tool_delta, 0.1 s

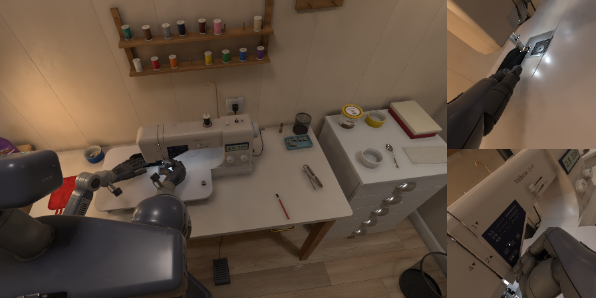R -262 851 647, -46 25 85, 88 0 48, 0, tips 21 44 80, 18 46 124, 6 43 74, -10 40 66, -22 38 60. L -448 952 616, 4 99 17, -54 16 -83, 30, tips 56 -104 74, 26 -144 97, 4 -154 102, -18 -145 98, -40 -123 85. Base. Camera 1749, -3 77 64, 100 4 0

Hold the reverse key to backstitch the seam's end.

R502502503500500500500t500500500i498512503m500500500r500500500l500500500 L501501502498500500498t500500500i500500500m500505506r500500500l500500500 B500500500
